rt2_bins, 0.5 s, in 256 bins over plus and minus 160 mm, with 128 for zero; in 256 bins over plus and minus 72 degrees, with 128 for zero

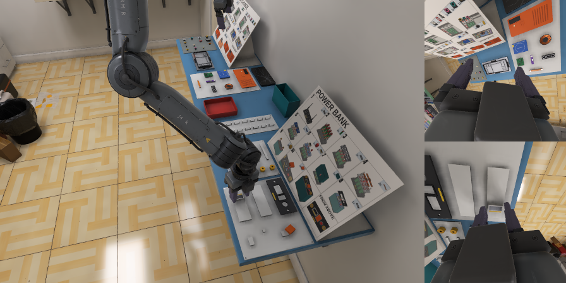R 260 -467 864, 0 0 -100, -93 -36 0, 40. L 325 329 1114, 20 30 -93, -41 -84 -35, 94. Base. Camera 118 -921 1622, 8 68 -73, 99 -12 0

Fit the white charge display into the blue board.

0 128 131 134 128 128 212 147 128 128 128 128 128 128 0 128 128 128
